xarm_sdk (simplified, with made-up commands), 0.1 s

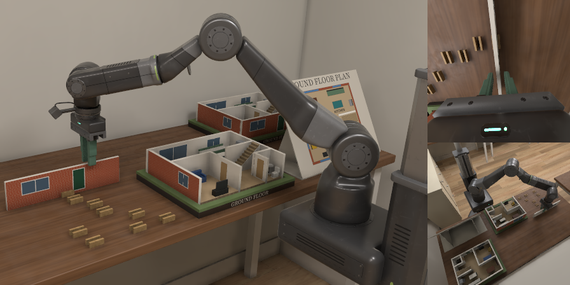R 566 464 888, 0 -1 -100, 100 -1 0, 24. Base. Camera -667 1121 1460, 70 -63 -35, -65 -76 6
arm.set_servo_cartesian([566.3, 464.4, 888.5, 180.0, 0.3, 89.4])
arm.set_gripper_position(184)
base.move(0.0, 0.0, 0.0)

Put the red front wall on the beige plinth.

arm.set_servo_cartesian([566.6, 463.1, 860.4, 179.7, 0.2, 89.6])
base.move(0.0, 0.1, 0.0)
